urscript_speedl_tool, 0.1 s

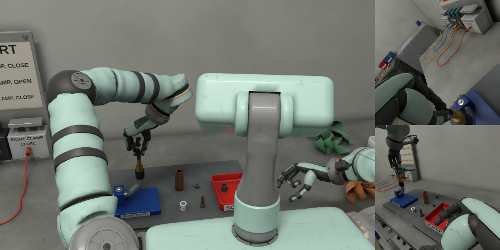R 254 658 760, -69 64 -34, -44 0 90, 26, tips 13 13 104, 13 66 105, 5 37 62. L -123 612 854, 0 100 0, 97 0 22, 0, tips 12 -29 104, 14 -45 106, 5 -37 55. Base. Camera 805, 1 52 85, 100 -1 0

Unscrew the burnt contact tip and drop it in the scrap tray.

speedl(in_tool([0.000, 0.000, 0.000, 0.00, 0.00, 0.00]), a=5) # right
rq_move(172) # right
set_thumb([0.000, 0.000, 0.000]) # right
set_index([0.000, 0.000, 0.000]) # right
set_middle([0.000, 0.000, 0.000]) # right
speedl(in_tool([0.000, 0.000, 0.000, 0.01, 0.04, -1.91]), a=5) # left
rq_move(255) # left
set_thumb([0.000, 0.000, 0.000]) # left
set_index([0.000, 0.000, 0.000]) # left
set_middle([0.000, 0.000, 0.000]) # left
set_base([0.000, 0.000, 0.00])
